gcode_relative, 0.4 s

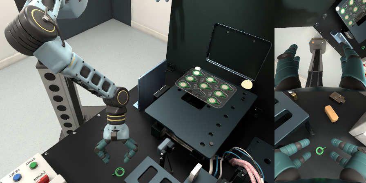R 267 -639 104, -2 -62 -78, -100 2 1, 46, tips 19 -31 115, 19 31 115, -19 31 115, -19 -31 115. L 453 -64 443, 0 0 -100, 0 -100 0, 112, tips 19 66 131, 19 -66 131, -19 -66 131, -19 66 131. Camera 329 -1003 786, 2 72 -70, 100 -3 -1

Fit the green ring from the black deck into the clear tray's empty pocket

T1 G91 G1 X1.6 Y-5.6 Z-25.0 A0.0 B0.1 C0.5 S46.6
